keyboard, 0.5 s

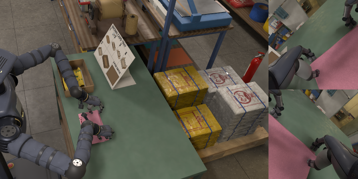R -25 1410 953, 4 100 4, 87 -6 49, 35, tips 15 22 124, 24 72 125, 6 72 125, -10 40 66, -21 39 60. L -97 1410 1141, 7 100 0, -97 7 -22, 35, tips 15 -22 124, 23 -72 126, 6 -72 125, -10 -40 67, -22 -39 60. Base. Camera 2270, 8 72 69, 99 -11 0

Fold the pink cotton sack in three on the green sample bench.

R> a8 r1 s3 x14 thumb 0 4 0 index 0 -6 0 middle 0 -6 0 L> a8 s3 x15 thumb 0 -5 0 index 0 9 0 middle 0 6 0
